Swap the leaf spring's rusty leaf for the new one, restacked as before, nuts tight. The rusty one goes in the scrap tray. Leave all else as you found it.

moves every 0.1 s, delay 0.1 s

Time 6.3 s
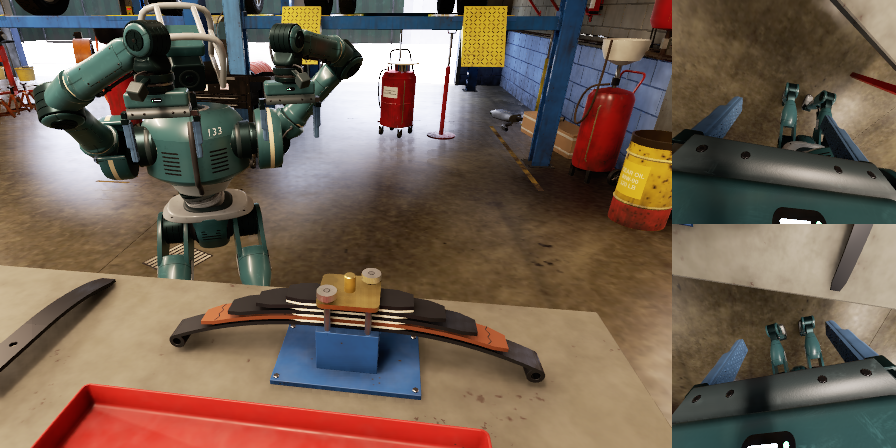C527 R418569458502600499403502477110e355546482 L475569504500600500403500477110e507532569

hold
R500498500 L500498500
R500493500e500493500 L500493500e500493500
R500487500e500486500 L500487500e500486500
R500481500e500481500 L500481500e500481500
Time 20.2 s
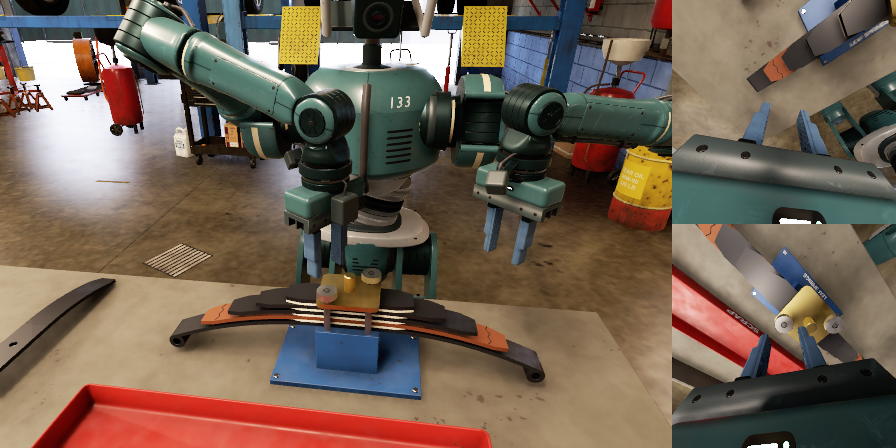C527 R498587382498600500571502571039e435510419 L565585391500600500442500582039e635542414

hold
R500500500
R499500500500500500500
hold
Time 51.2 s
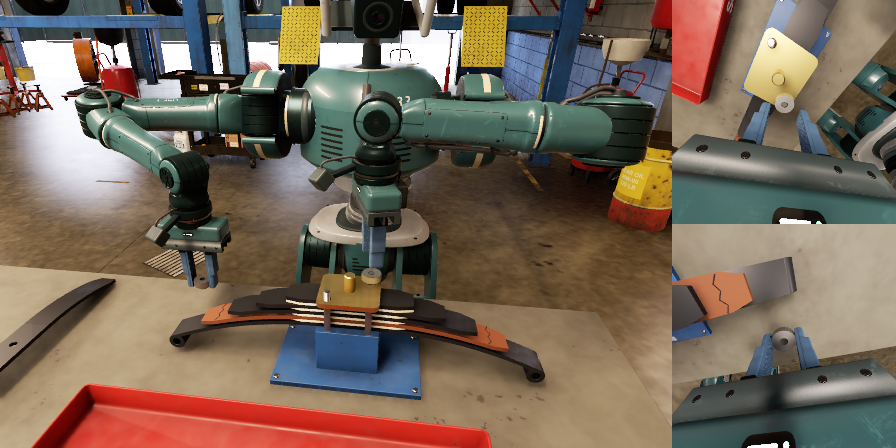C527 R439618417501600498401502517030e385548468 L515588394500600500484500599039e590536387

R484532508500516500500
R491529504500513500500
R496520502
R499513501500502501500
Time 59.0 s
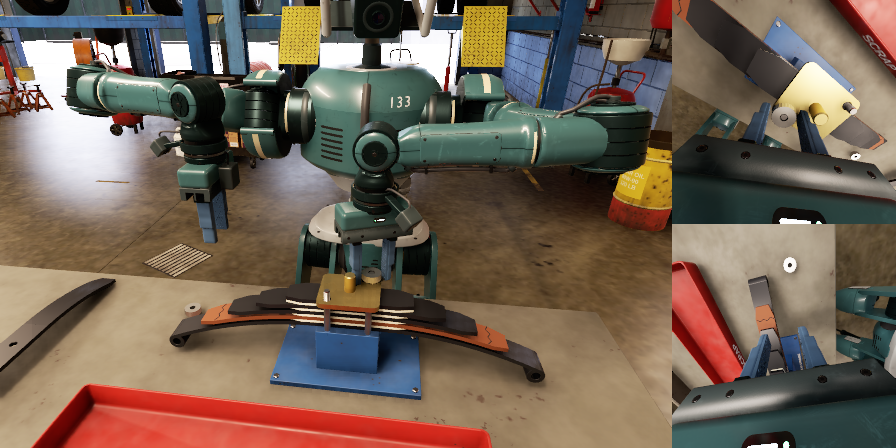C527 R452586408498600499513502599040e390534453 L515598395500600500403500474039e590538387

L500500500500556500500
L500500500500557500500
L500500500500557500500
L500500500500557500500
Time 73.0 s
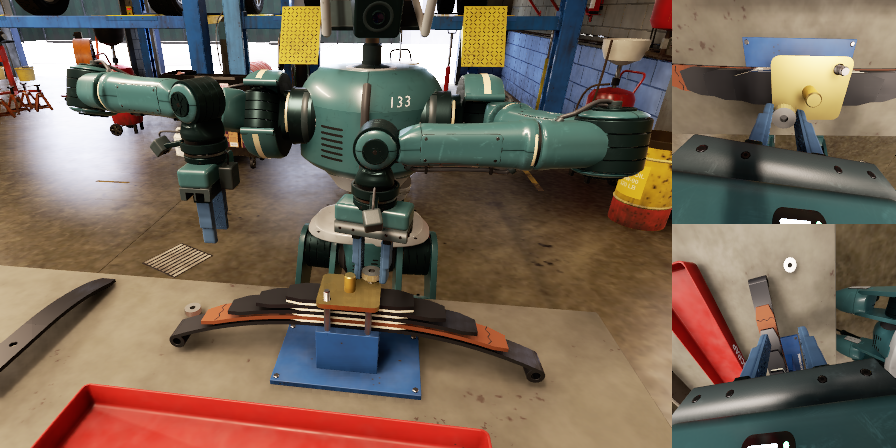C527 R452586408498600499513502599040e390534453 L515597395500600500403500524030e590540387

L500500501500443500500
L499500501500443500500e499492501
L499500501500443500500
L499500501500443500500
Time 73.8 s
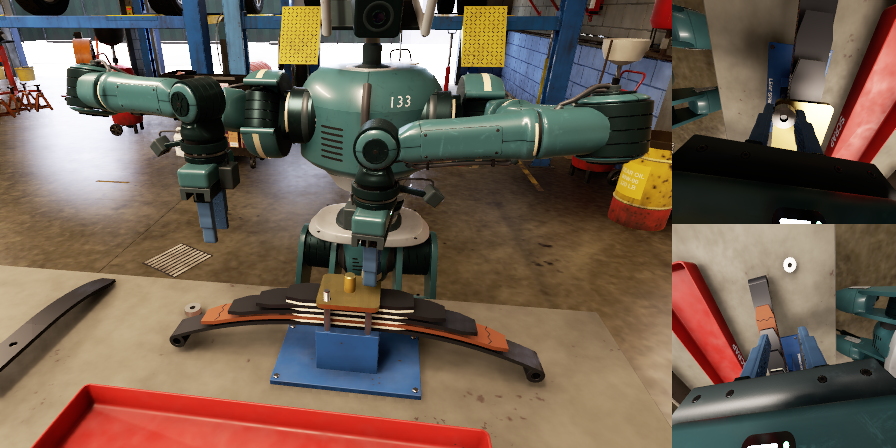C527 R452586408498600499513502599040e390534453 L515597395500600500485500401030e590535387

L499500500500443500500e499491502
L499500500500442500500
L499500500500443501500
L499500500500443501500
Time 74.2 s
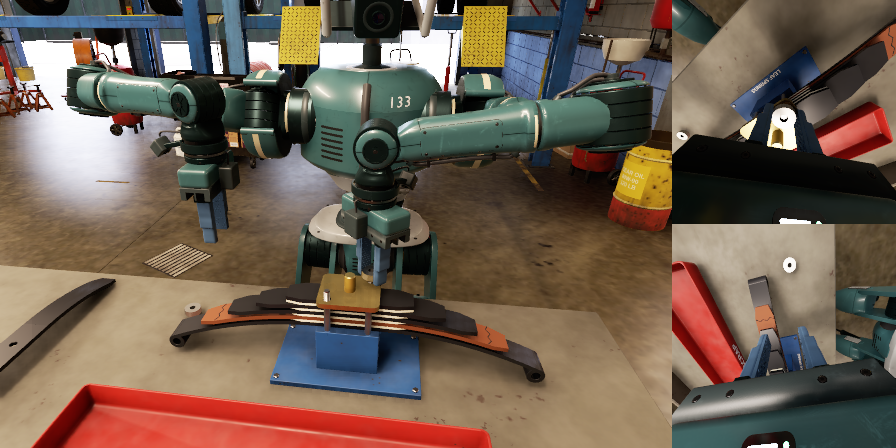C527 R452586409498600499513502599040e390534453 L515597395500600500563500423030e589532388

L499500500500442500500e498490502
L499500500500443500500
L499500500500443500500
L499500499500443500500
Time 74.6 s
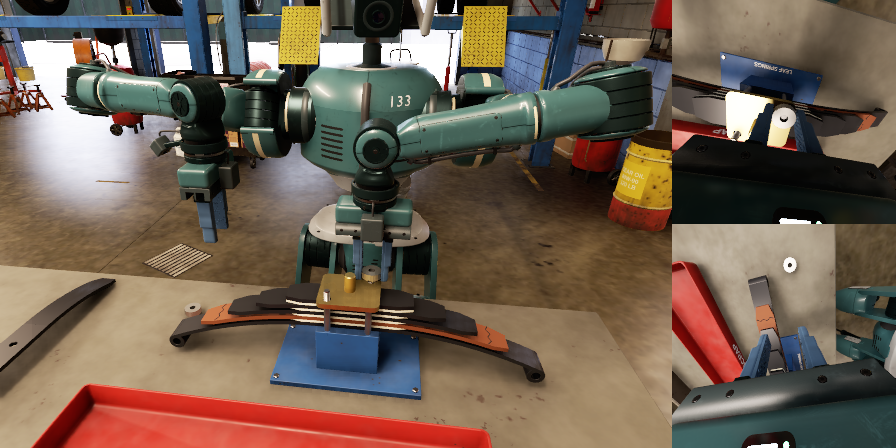C527 R452586408498600499513502599040e390534453 L515597395500600500599500485030e589528389

L499500499500443500500e498488504
L500500499500442500500
L500500499500443500500
L500500500500447500500
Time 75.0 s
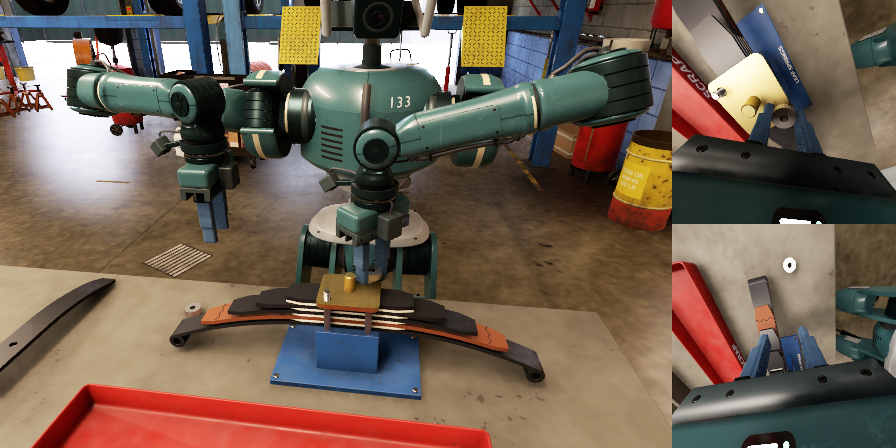C527 R452586409498600499513502599040e390534453 L515597395500600500571500571030e588524390

L500500500500466500500
L500500500500487500500
hold
hold
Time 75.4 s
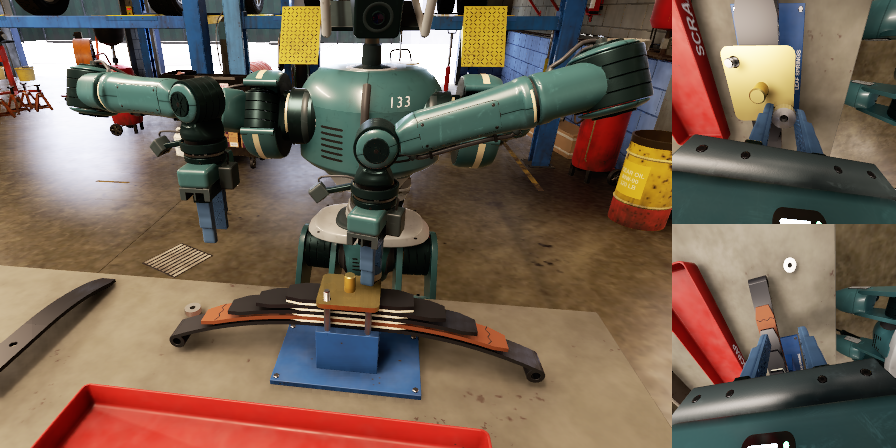C527 R452586408498600499513502599040e390534453 L515597395500600500536500593030e587521391

L500500500500523500515
L500500500500546500509
L500500500500556500500
L500500500500556500500
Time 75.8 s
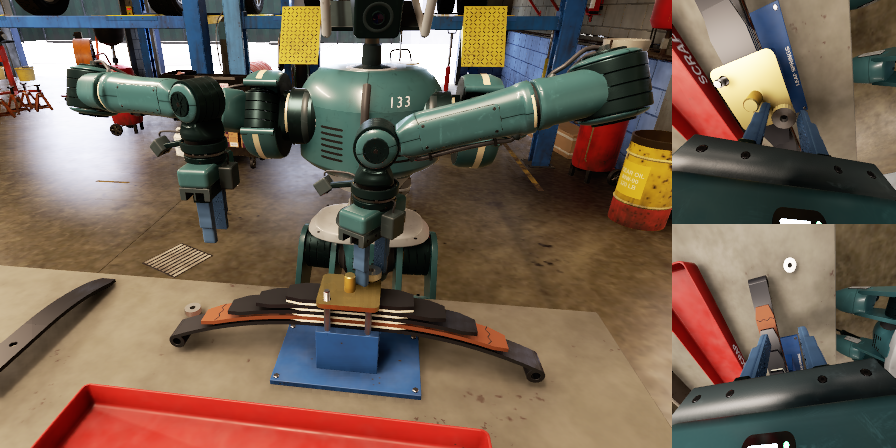C527 R452586408498600499513502599040e390534453 L515597395500600500564500577039e588523391

L500500500500557500500e502508497
L500500499500557500500
L500501500500557500500
L500501500500556500500
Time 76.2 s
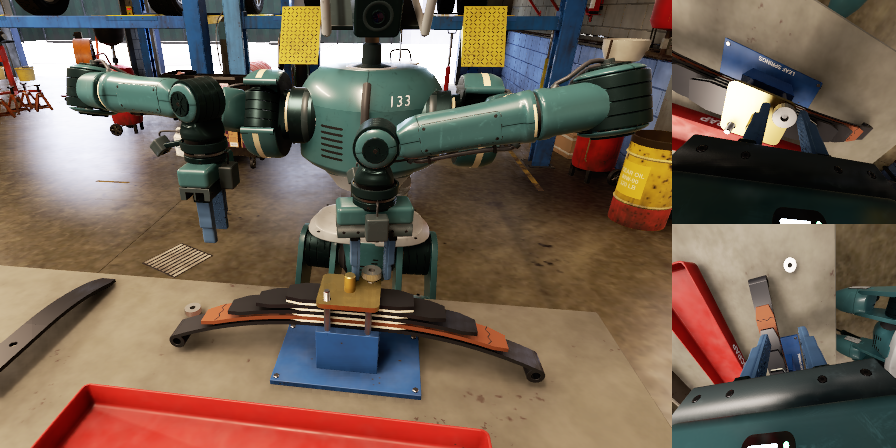C527 R452586408498600499513502599040e390534453 L515597395500600500600500495039e588527389

L500500500500557500500
L500499500500557500500e502505499
L500500500500556501500
L500500500500557501500
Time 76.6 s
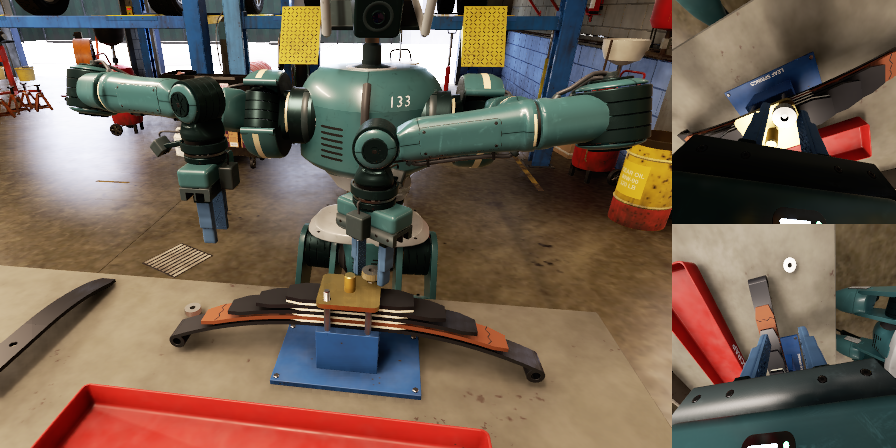C527 R452586408498600499513502599040e390534453 L515597395500600500564500423039e589531388

L500500500500556500500
L500500500500557500500
L500500500500557500500e500505499
L500501500500552500479
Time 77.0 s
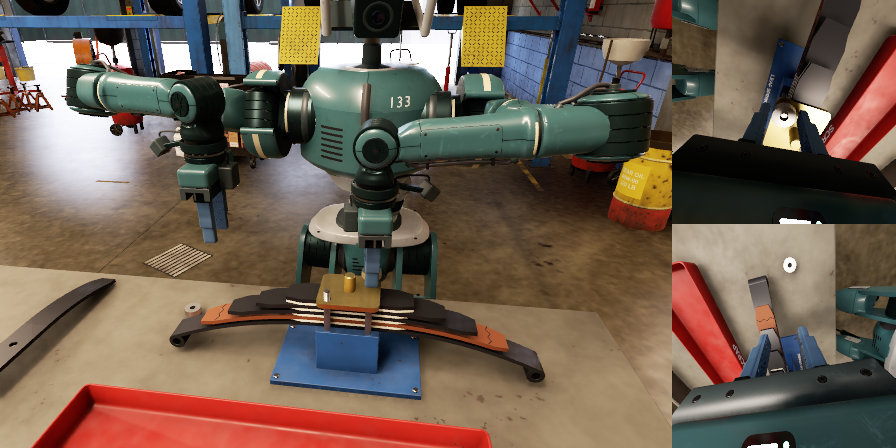C527 R452586408498600499513502599040e390534453 L515597395500600500496500400039e590535387

L500500500500534500500
L500500500500511500500
L500499500500481500500
L500499500500456500500
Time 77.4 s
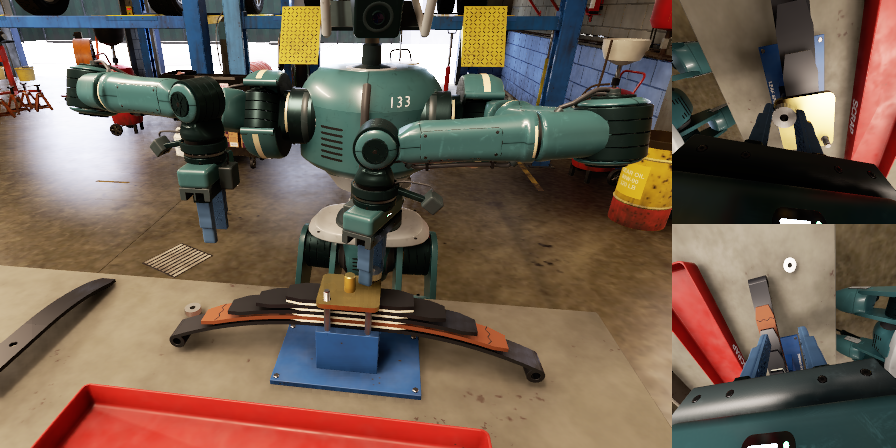C527 R452586408498600499513502599040e390534453 L515597395500600500451500413030e590536387

L500499500500445500500
L500499500500443500500e499490502
L500499500500443500500
L500499500500443500500
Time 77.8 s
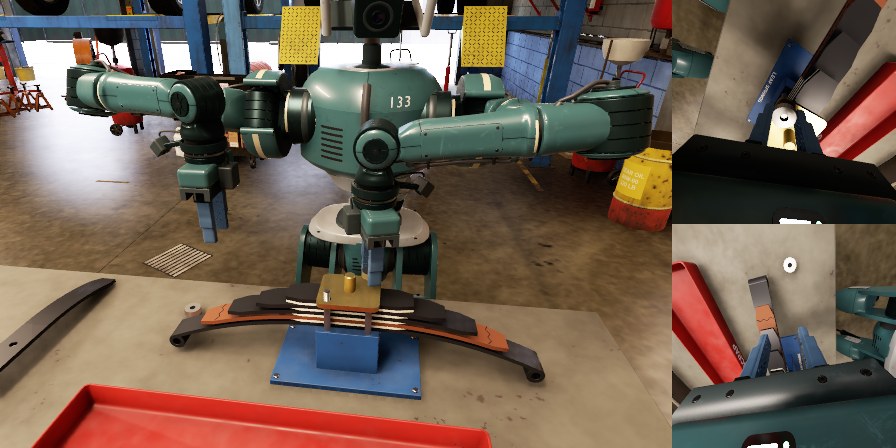C527 R452586408498600499513502599040e390534453 L515597395500600500528500404030e590534388

L500499501500443500500
L500499501500444500500e498489503
L500498501500443500500
L500498501500443500500
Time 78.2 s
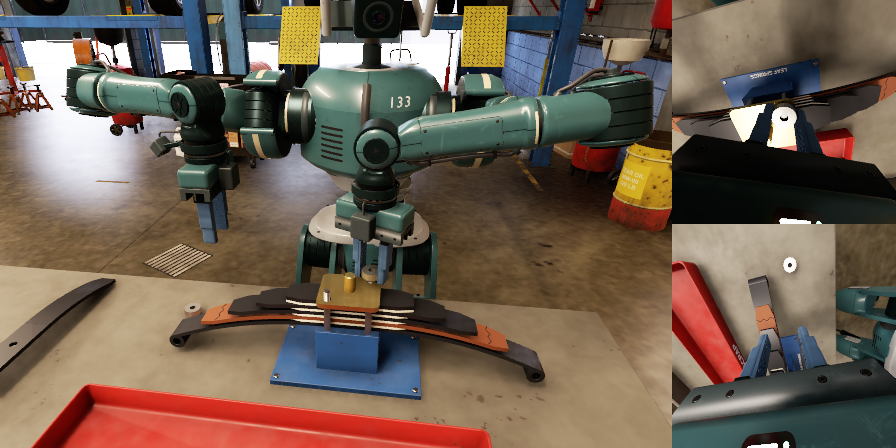C527 R452586408498600499513501599040e390534453 L515597395500600500590500456030e589530389

L500498501500443500500
L500498501500443500500
L499498500500443500500e497488503
L499498500500443500500
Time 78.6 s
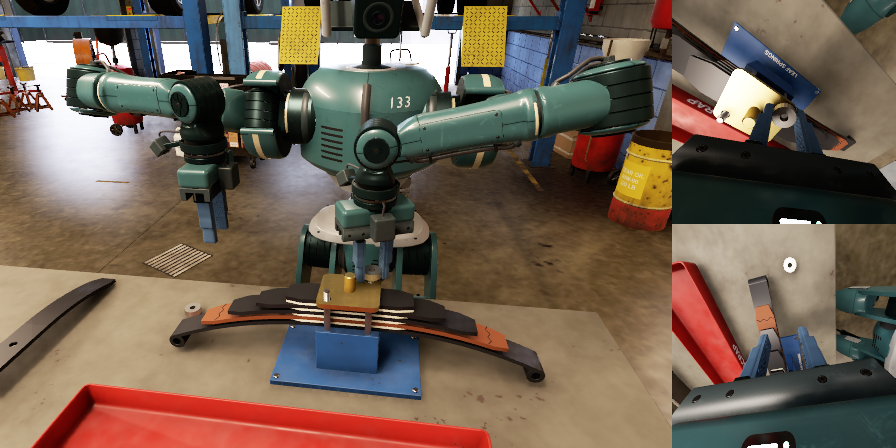C527 R452586408498600499513502599040e390534453 L515597394500600500593500537030e589526390

L499498500500443500500
L499499500500447500500
L499499500500466501500
L499500500500487501500
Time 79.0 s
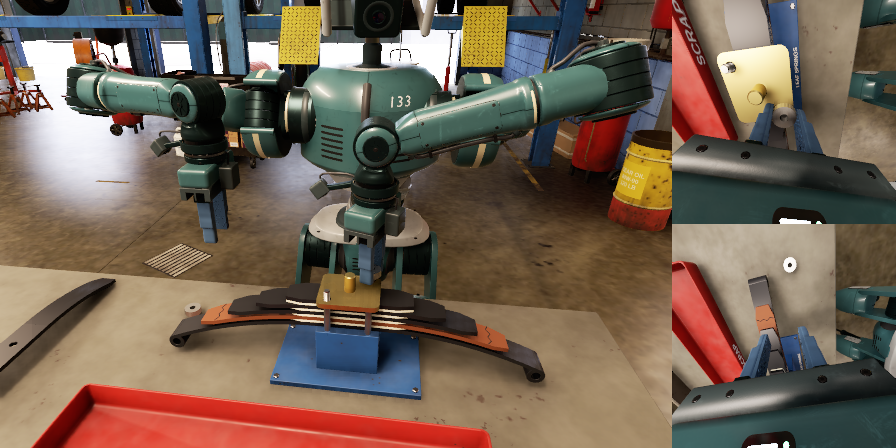C527 R452586408498600499513502599040e390534453 L515596394501600500541500591030e587522391

hold
hold
L499491501
L501483499500502500500
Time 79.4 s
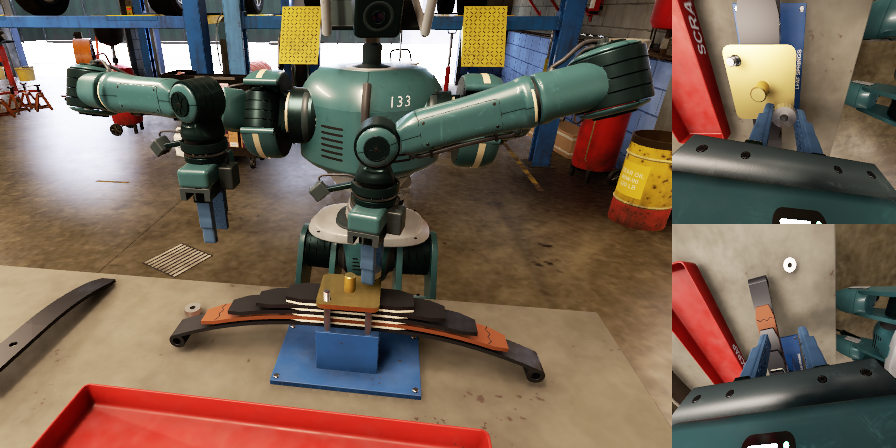C527 R452586408498600499513502599040e390534453 L515596394500600500536500593030e587521391

L509481492500507500500
R501500500500500500496 L519485484500513500500
R510499496 L529495477500517500500
R521499492 L534506474500518500500
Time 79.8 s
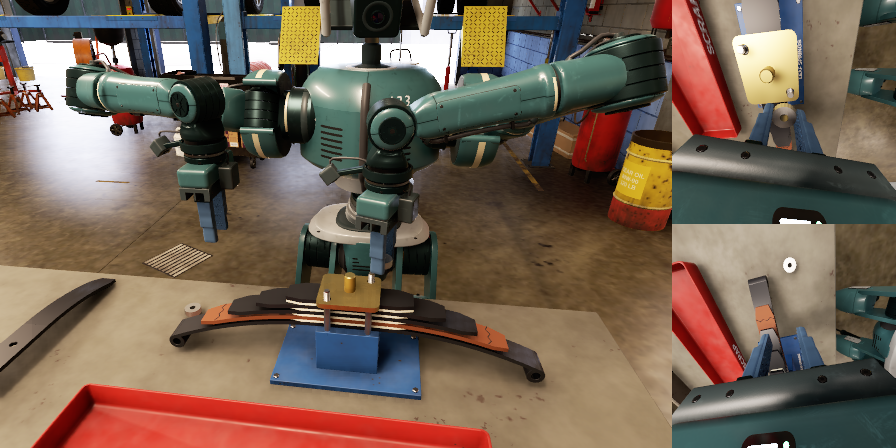C527 R452586408498600499513502599036e390534453 L520589390499600500548501588030e593520393

R534498487 L536514473500519499500e530514506
R545498484 L535518473500519499500e527514506
R551498482 L534520474500519500500e525516506
R553499482 L533521474500519500500
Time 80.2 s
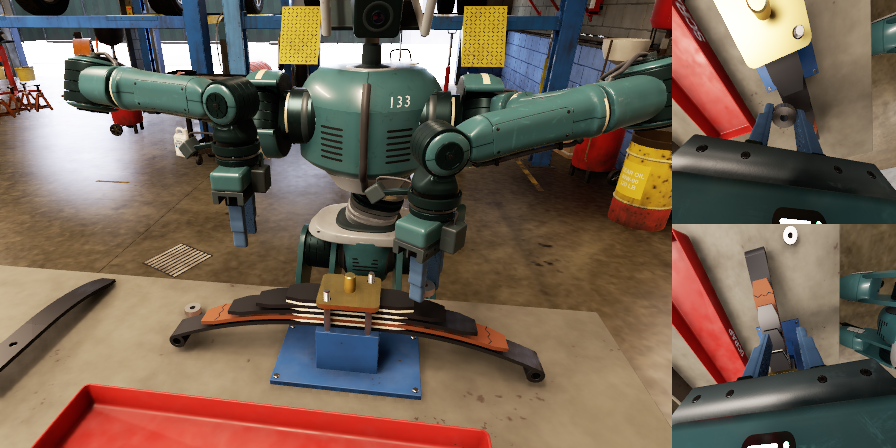C527 R468586402498600499513501599036e398530440 L535595378500600500570500571030e606526395

R552501482 L532522475500519500500
R552502481 L531523476499519500500
R552504481 L531525476499519500500
R551508482e547498472 L530526476500519500500
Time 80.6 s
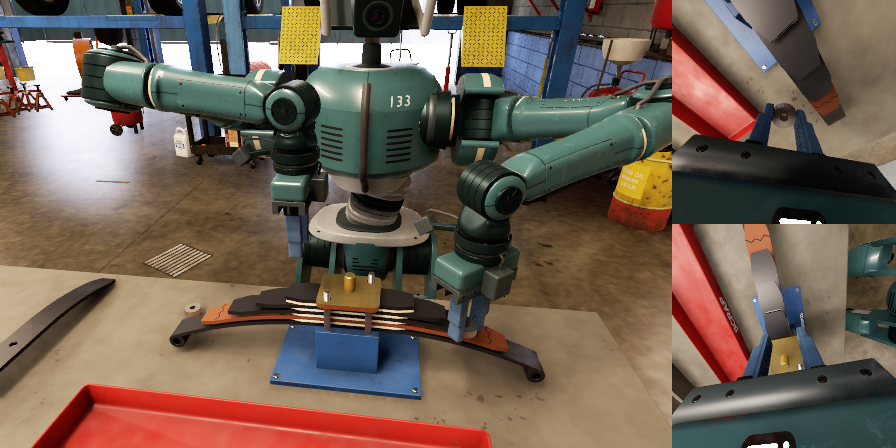C527 R490586394498600499513501599036e416526422 L548605368500600500587500549030e615534398

R543514485 L529528477500519500500
R532519488 L528531478499519500500
R517521493 L525534481499519500500
R505521498 L521535484500519500500e501513499
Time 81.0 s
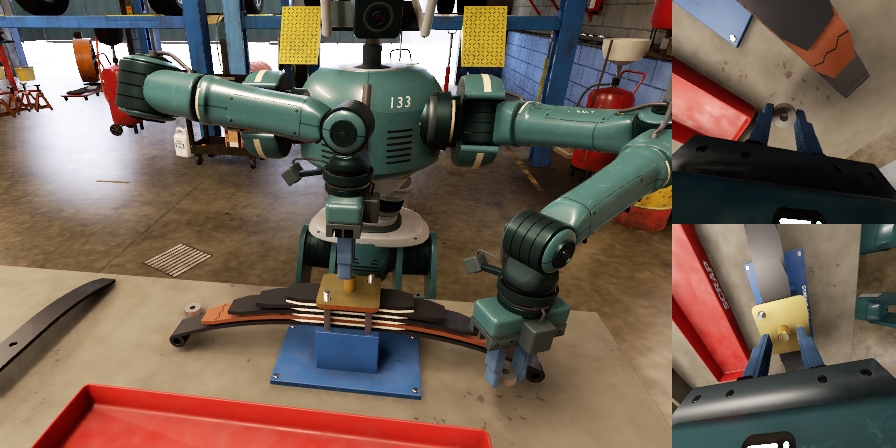C527 R506591389498600499513501599036e434527411 L559616359500600500596500527030e620541399

R499519500 L515532488500516500500
R499516500 L509528493499513500500
R499510500 L504521497499508500500
R500504501500500500472 L501514499
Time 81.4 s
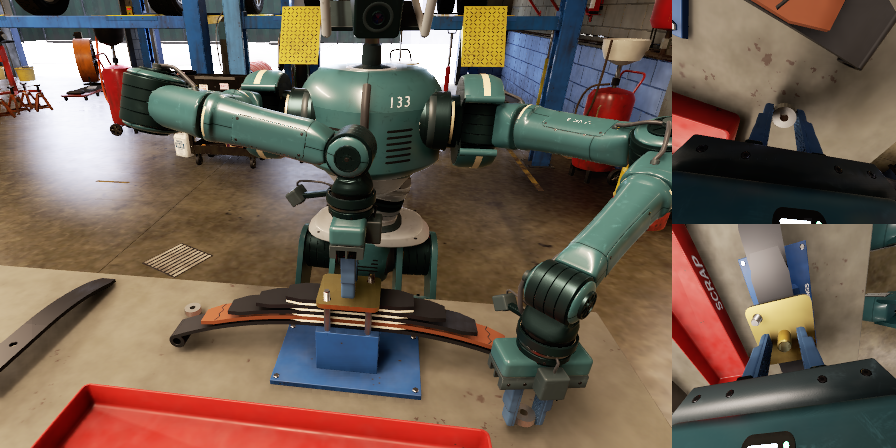C527 R507599388498600499513501599036e435531409 L566630354500600500600500503030e620547399

L499509500
L499506500
L500503500
L500501500500499500514
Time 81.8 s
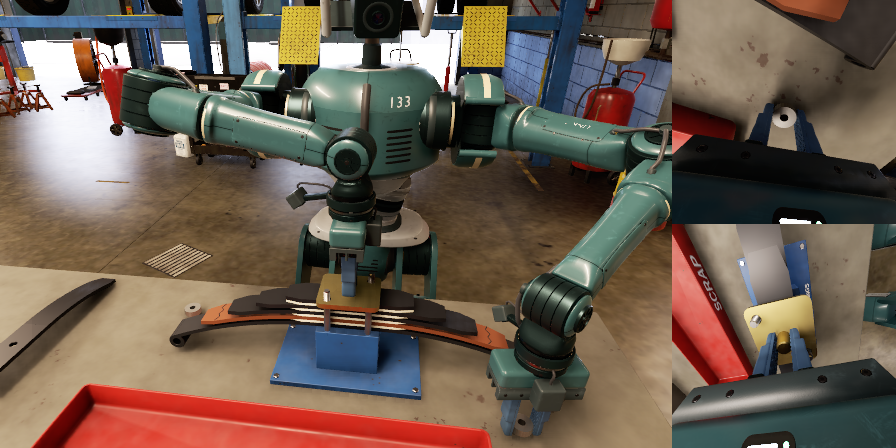C527 R507600388498600499513501599018e435531409 L566635354500600500600500501030e619549398

L500500500500500500510
hold
L500499500
hold
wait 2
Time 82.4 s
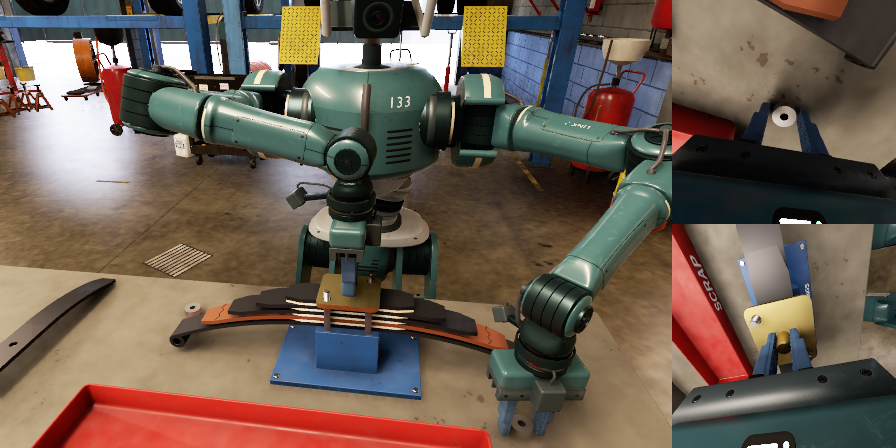C527 R507600388498600499513502599018e435531409 L566635353500600500600500501040e619549398

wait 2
R500493500 L500497501
R500486500 L500493501
R500479500 L500488500
R498475500 L499484500500501500519
R485475501 L497479501500506499500
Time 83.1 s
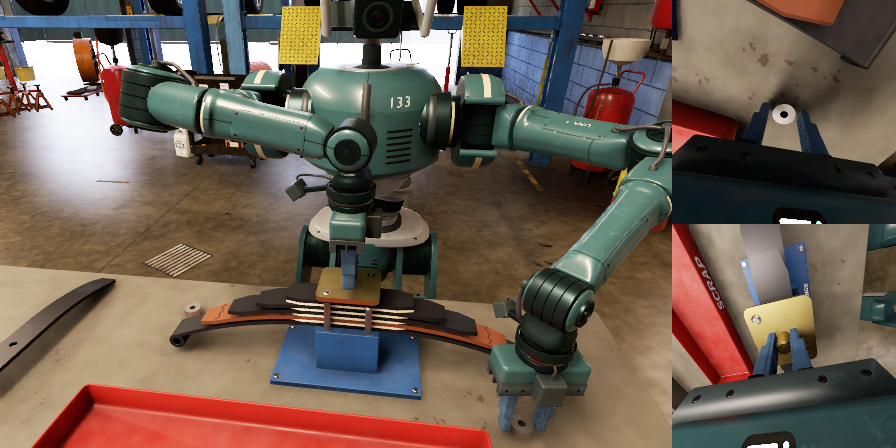C527 R507596388498600499513501599018e435529410 L566632354500600500600500501040e619548399

R470479503 L494474503500512499500
R456488504 L490472505500516500500
R450495505e458500525 L487473507500518500500
R447502505e457504528 L485475509500518500500
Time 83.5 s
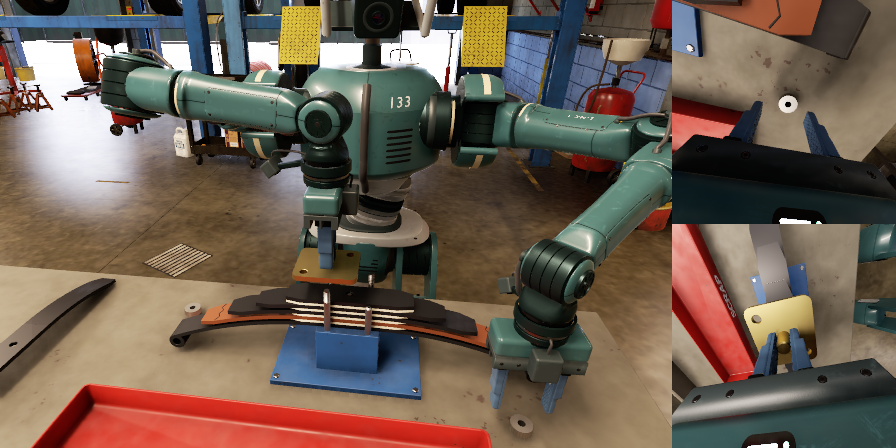C527 R496588389499600499513502599018e424527416 L564622355500600500599500486059e620544399

R447505505e459508530 L482476511500518500500
R447508505e462511531 L480478512501518500500
R449509505e465512533 L478479512501519500500
R449511505e467513535 L477480513500519500500
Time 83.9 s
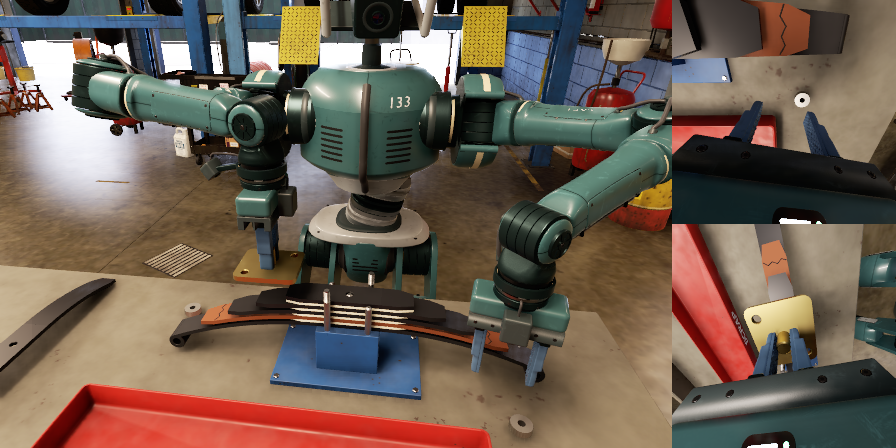C527 R473590392499600499513502599018e407530429 L556612359500600500592500460059e618540399

R450512505e471515535 L477482514500518500500
R450514504e475514535 L476482514500518500500
R450515505e478516535 L475483514500518500500
R452516505e481514535 L475484514500518500500
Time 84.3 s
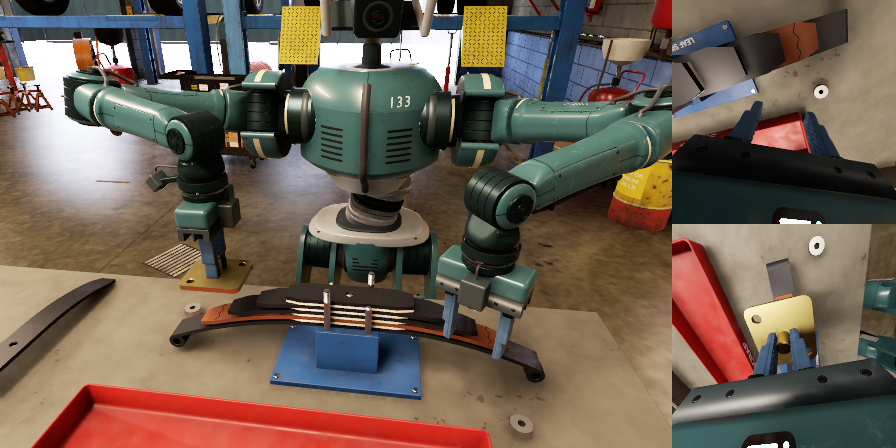C527 R452596394499600499513501599018e394536444 L547603365500600500577500436059e614536397

R453518505e484513534 L475486515500518500500
R453521504 L475487515501518500500
R454523504 L474487515501518500500
R455527504 L474488515500519500500
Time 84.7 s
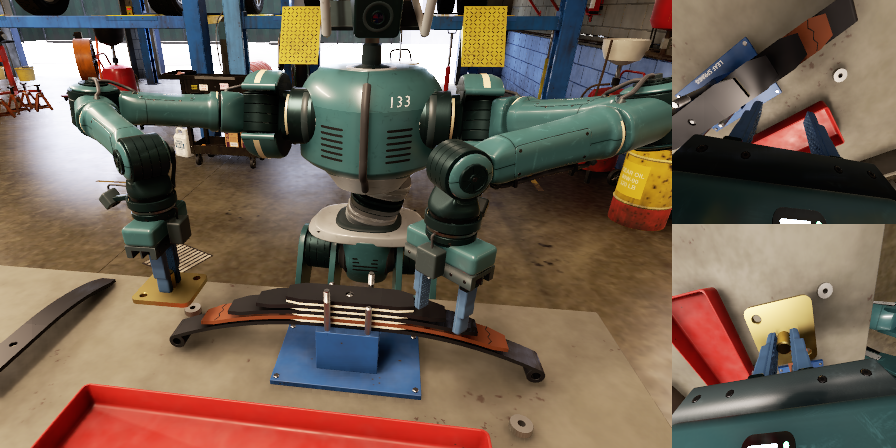C527 R431605396499600499513501599018e387543458 L536597371500600500558500418059e607532394

R458529503 L474489515500519501500
R463534503 L474490515500518501500e480492495
R468538503 L473491515500518500500
R478536503 L473492516500518500500
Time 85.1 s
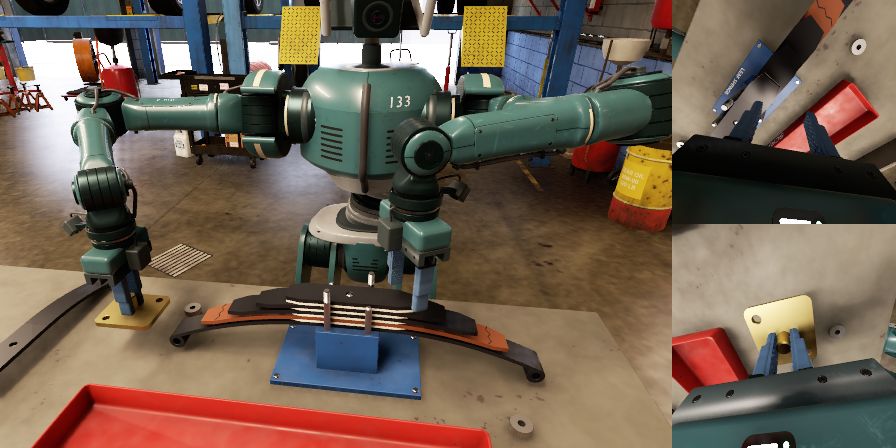C527 R413618398498600499513501599018e385548467 L525592378500600500533500406059e599529391

R488529501 L473494516500518500500
R496520500 L474498516500518500500
R499512500 L474501516500518500500
R501507500 L478507513500516501500
